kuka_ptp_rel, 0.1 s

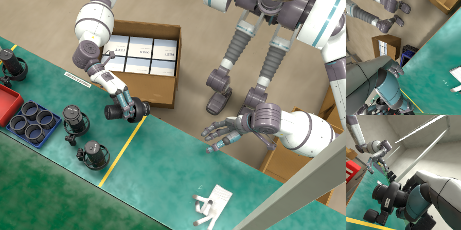R joints 55 68 -15 109 -47 45 107, 698 -290 151, 41 54 -73, 19 74 65, 43, tips 23 23 153, 30 88 154, 6 85 154. L joints 85 46 -46 131 78 -75 -119, 639 34 124, 73 -54 -43, 64 33 69, 89, tips 21 -3 153, 30 -113 155, 5 -113 155. Torso joints 280. Camera 1167 121 1438, -38 -18 -91, -48 88 3

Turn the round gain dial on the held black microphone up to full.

R: PTP_REL {A1 -3.57, A2 1.39, A3 4.04, A4 -0.45, A5 1.37, A6 0.67, A7 -4.50}
R: GRIP(28.5)
L: GRIP(89.3)
